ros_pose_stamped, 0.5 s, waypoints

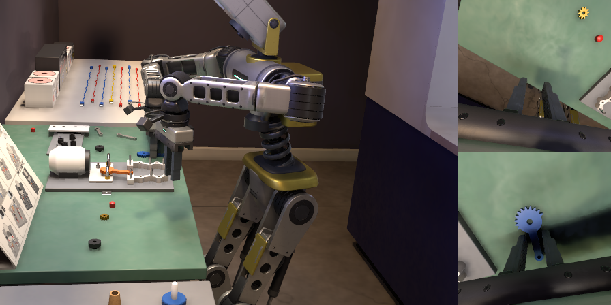R 323 -150 912, 0 0 -100, -30 -96 0, 26. L 400 320 1032, 0 0 -100, 14 -99 0, 26. Base. Camera 776 1571 1547, -36 -87 -33, -93 36 7
right_pose: {position: {x: 0.3232, y: -0.1497, z: 0.9120}, orientation: {x: 0.989, y: -0.150, z: 0.000, w: 0.001}}
right_gripper: {position: 0.0259}
left_pose: {position: {x: 0.3999, y: 0.3199, z: 1.0320}, orientation: {x: 0.998, y: 0.069, z: -0.001, w: 0.001}}
left_gripper: {position: 0.0261}
base: {forward: 0.0000, left: 0.0000, turn_left: 0.000}

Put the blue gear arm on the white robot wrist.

right_pose: {position: {x: 0.3232, y: -0.1497, z: 0.9186}, orientation: {x: 0.989, y: -0.151, z: -0.001, w: 0.002}}
right_gripper: {position: 0.0000}
left_pose: {position: {x: 0.4001, y: 0.3196, z: 1.0321}, orientation: {x: 0.998, y: 0.069, z: -0.001, w: 0.001}}
